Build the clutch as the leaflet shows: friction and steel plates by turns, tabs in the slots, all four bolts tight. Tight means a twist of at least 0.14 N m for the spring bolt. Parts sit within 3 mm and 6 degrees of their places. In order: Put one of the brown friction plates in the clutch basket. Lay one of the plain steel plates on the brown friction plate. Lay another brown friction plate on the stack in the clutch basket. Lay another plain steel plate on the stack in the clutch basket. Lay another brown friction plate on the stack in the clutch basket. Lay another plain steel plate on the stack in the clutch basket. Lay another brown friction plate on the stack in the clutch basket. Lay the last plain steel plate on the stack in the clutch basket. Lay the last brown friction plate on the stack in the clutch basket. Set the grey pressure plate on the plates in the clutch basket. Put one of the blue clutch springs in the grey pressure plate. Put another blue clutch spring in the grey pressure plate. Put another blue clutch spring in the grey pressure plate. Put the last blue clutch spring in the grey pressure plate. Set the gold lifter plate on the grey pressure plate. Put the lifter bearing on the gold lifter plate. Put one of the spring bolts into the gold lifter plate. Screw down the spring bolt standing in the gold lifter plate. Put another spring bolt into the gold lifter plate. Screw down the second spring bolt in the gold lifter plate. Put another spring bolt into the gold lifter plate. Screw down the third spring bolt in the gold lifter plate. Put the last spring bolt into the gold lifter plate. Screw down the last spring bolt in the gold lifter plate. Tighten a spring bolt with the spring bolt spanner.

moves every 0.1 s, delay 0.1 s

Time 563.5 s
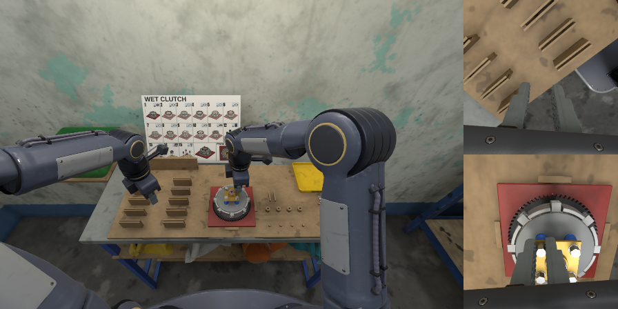C545 R502653363500600500509500400010e539548311 L433639343500600500571500430024e408541280

hold
R500499499501500500514
R500499499501500500506
hold
hold
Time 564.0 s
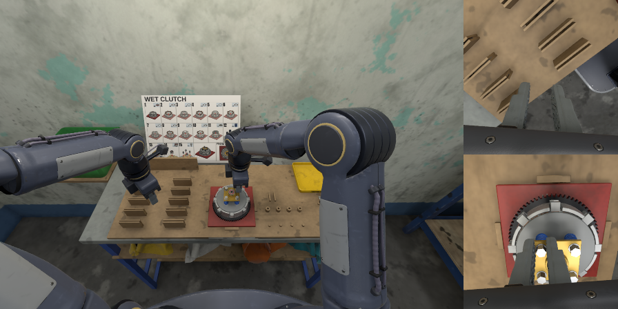C545 R502653363500600500508500400012e538547310 L433639343500600500571500430024e408541280

R501490499
R501474499
R511467497500495500500
R527474493500487500500
R544490490499479500500e536491489
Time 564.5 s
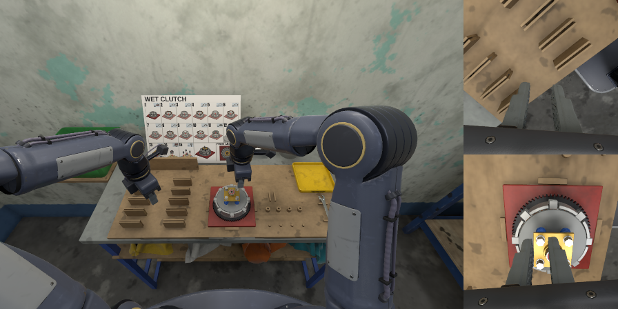C545 R503644362500600501511501401016e541544306 L433639343500600500571500430024e408541280

R554503488500473500500e540494490
R557513487500471500510e538498491
R559518486500470500500
R558519487500470500500
R556519487500470499500
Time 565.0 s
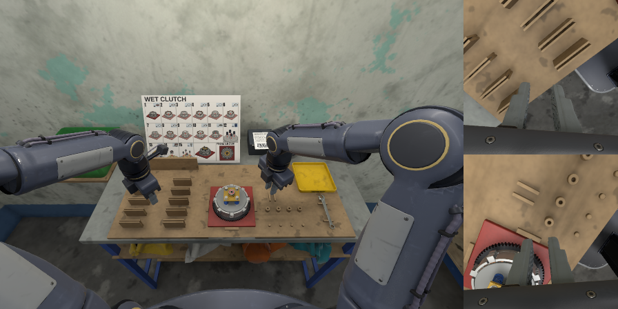C545 R529647357499600500554501416016e560541301 L433639344500600500571500430024e408541281

R555519487500469499500
R555520487500469499500
R558521487500469500500
R556520488500470500500
R555520488500471499500
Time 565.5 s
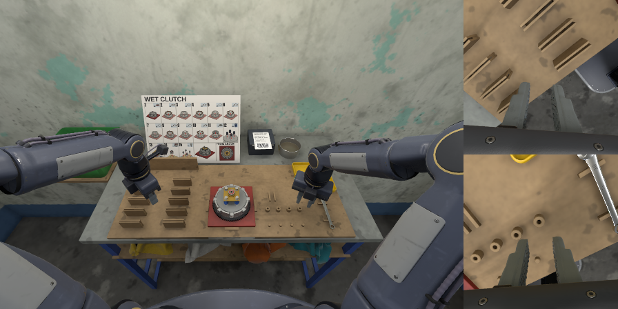C545 R559657351499600500590501457026e575544297 L433639344500600500571500430024e408541281

R553520488500473499500
R545519489500477499500
R530516493500485500500
R514510497500492500500
hold
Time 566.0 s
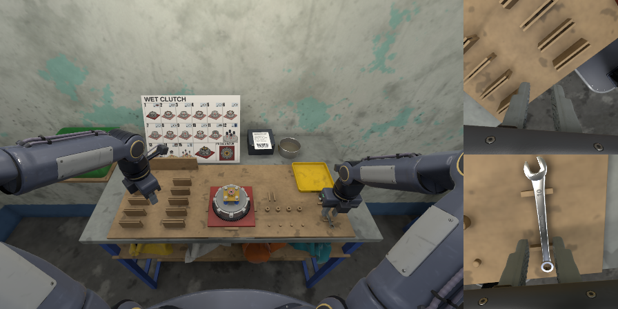C545 R582668346499600500600501498026e586549295 L433639344500600500571500430024e407541281

hold
hold
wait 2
R499499499
hold
hold
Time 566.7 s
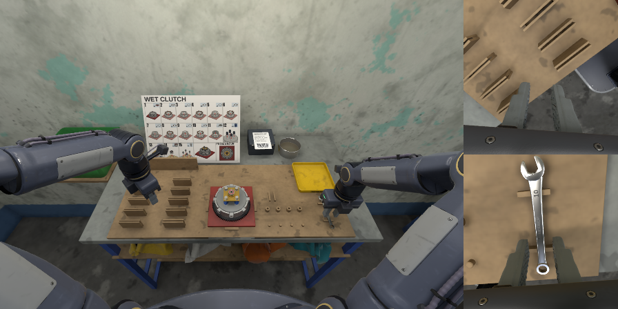C545 R584669346500600500600500500026e587549296 L433639344500600500571500430024e408541281

hold
R499499500500492500500
R499499501500482500500
R500499502500472500500
R500498503501464500500
R500498504501459499500
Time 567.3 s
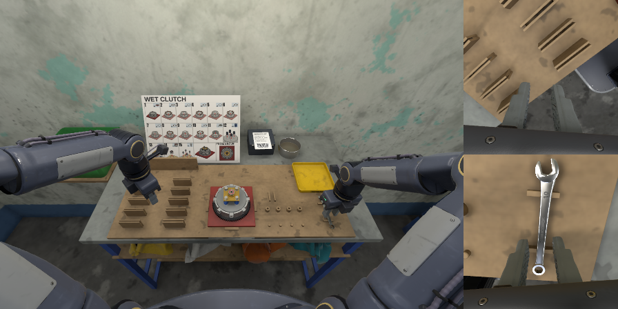C545 R584668346500600500597500523026e588550295 L433639344500600500571500430024e408541281

R500498504500459499500e511507498
R500498504500458500500
R501498503500457500500
R500497503500457500500
R500498504500458500500
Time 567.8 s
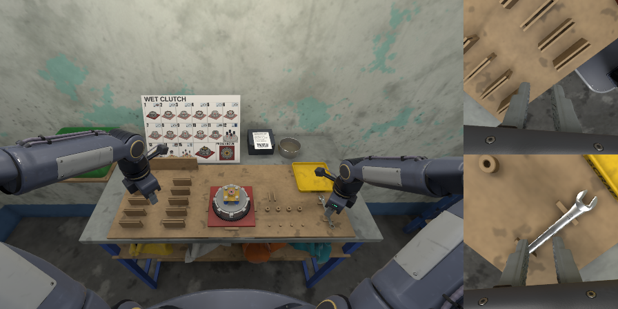C545 R584668349500600500555500583026e593553294 L433639344500600500571500430024e407541280

R500499504500458500500
R500499504500458500500
R500499503501458500500
R500500504501457500500
R499501503500457500500
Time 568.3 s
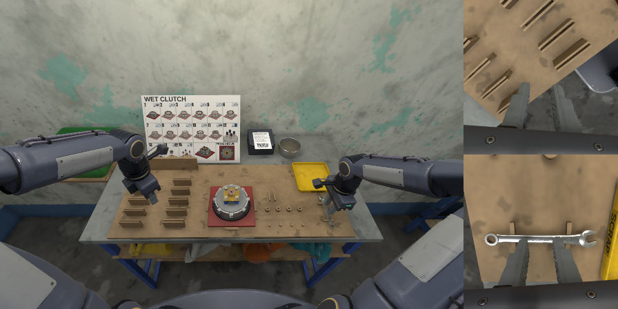C545 R584667351500600500483500599026e598556294 L433639344500600500571500430024e408541280

R499500504500457499500
R500500504500457499500
R500500503500458500500
R500501503500459500500e512512499
R500501503500460500500
